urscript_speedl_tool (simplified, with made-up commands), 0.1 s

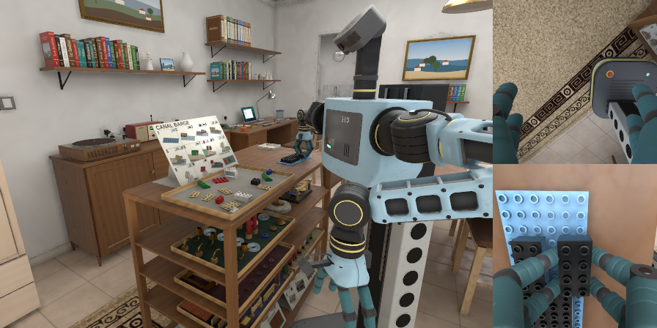R 319 383 1533, 0 100 0, 77 0 -64, 22, tips 18 -19 130, 19 19 131, -19 19 131, -19 -19 131. L 176 422 437, 0 100 0, -20 0 98, 112, tips 19 66 131, 19 -66 131, -19 -66 131, -19 66 131. Base. Camera 421, 0 27 96, 100 2 0

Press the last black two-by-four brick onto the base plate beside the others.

right: speedl(in_tool([0.001, 0.005, 0.019, -0.02, 0.00, 0.10]), a=5)
right: rq_move(239)
right: set_thumb([0.000, 0.000, 0.000])
right: set_index([0.000, 0.000, 0.000])
right: set_middle([0.000, 0.000, 0.000])
right: set_ring([0.000, 0.000, 0.000])
left: speedl(in_tool([0.000, 0.000, 0.000, 0.00, 0.00, 0.00]), a=5)
left: rq_move(0)
left: set_thumb([0.000, 0.000, 0.000])
left: set_index([0.000, 0.000, 0.000])
left: set_middle([0.000, 0.000, 0.000])
left: set_ring([0.000, 0.000, 0.000])
set_base([0.000, 0.000, 0.00])
